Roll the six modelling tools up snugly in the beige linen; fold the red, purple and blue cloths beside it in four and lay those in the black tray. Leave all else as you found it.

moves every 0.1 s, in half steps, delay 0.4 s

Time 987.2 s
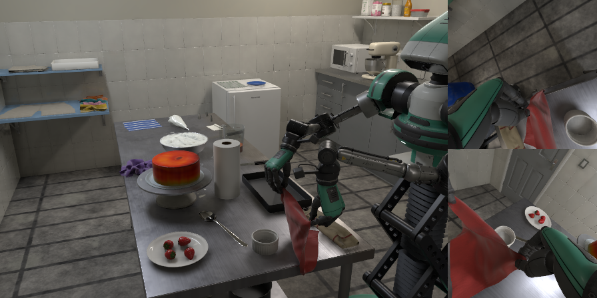C520 R548645555509599486414500448000t515539625i520552626m504551627r487547622l472549609e602618648 L565646504474582551456443569000t516458625i522449626m503452625r487453621l473451609e649602483

R515474495 L512476496
R515476495 L514476496
R513476494 L514474496
R512476496 L514474496501502498500
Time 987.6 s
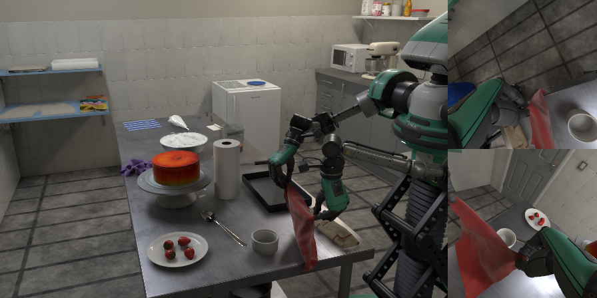C520 R551639554509599485414500448000t515539625i520552626m504551627r487547622l472549609e602617648 L567640503474582551456443569000t516458625i522449626m503452625r487453621l473451609e651600481

R514476496 L514476496e507482487
R514476496 L514476496e510480484
R515478499 L515476499e509482486
R515478499 L515478499e511484487
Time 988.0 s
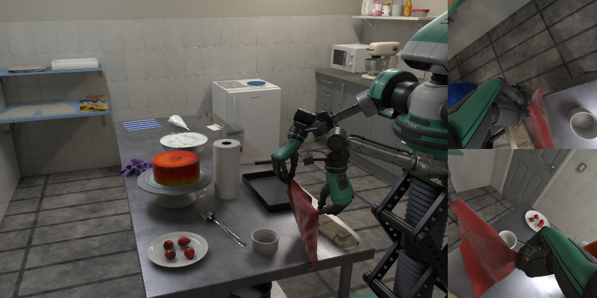C520 R553635553509599486414500448000t515539625i520552626m504551627r487547622l472549609e601615647 L570635502474582551456443569000t516458625i522449626m503452625r487453621l473451609e653599479

R515480501 L515480501e513486488
R516482503 L516482502e511484487
R516480503 L516482502e513486488
R514480503 L516482503e510484489
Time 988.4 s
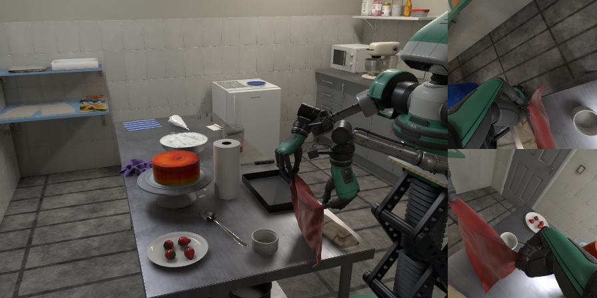C520 R556630552509599486414500448000t515539625i520552626m504551627r487547622l472549609e600614647 L573630501475582552456443569000t516458625i522449626m503452625r487453621l473451609e655595476

R515480501 L514482503e510480489
R516484502 L516482503e510482489
R516482502 L516482502e512486489
R516484503 L516486502e512490491
